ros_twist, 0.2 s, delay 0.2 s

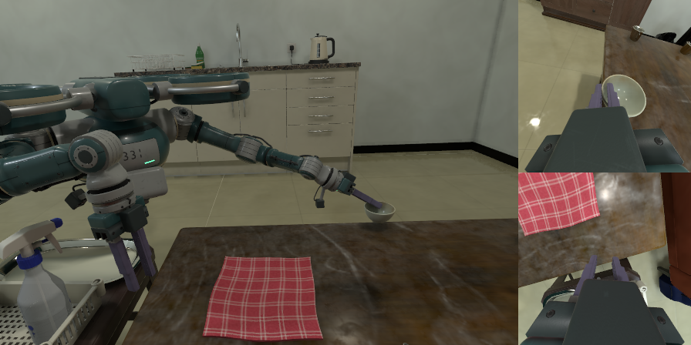R 433 -143 129, 11 7 -99, 39 -92 -3, 28. L 545 527 57, 67 54 -51, 73 -61 31, 9. Camera 892 -282 468, -68 65 -34, 70 72 -4

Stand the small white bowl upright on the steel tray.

right_twist: {linear: {x: 0.000, y: 0.000, z: 0.000}, angular: {x: 0.00, y: 0.00, z: 0.00}}
right_gripper: {position: 0.028}
left_twist: {linear: {x: -0.061, y: -0.207, z: 0.068}, angular: {x: 0.01, y: -0.01, z: -0.90}}
left_gripper: {position: 0.000}
